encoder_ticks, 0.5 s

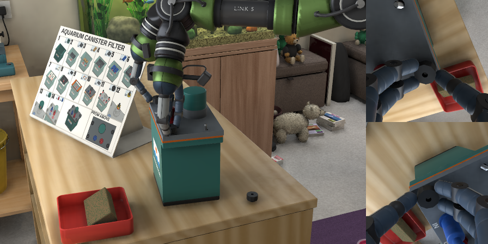R joints -12 36 57 -11 -61 -153, 737 -94 208, -10 8 -99, -97 19 12, 22, tips 0 -20 145, 12 17 147, -12 19 147. L joints -17 39 52 -33 -88 -89, 714 82 209, 1 -13 -99, 31 94 -12, 17, tips 0 17 146, 12 -18 147, -12 -16 147. Torso joints 845. Base. Camera 736 1124 672, -5 -91 -40, -100 6 -2
1914,2461,2698,1917,1358,308,22,0,-20,145,12,17,147,-12,19,147,1856,2492,2645,1668,1051,1031,17,0,17,146,12,-18,147,-12,-16,147,845,0,0,2048

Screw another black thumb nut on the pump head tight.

1888,2493,2636,1717,1206,793,0,0,11,129,12,-6,136,-12,-9,135,1881,2428,2753,1816,1277,505,0,0,-1,138,12,-1,141,-12,-4,142,845,0,0,2048
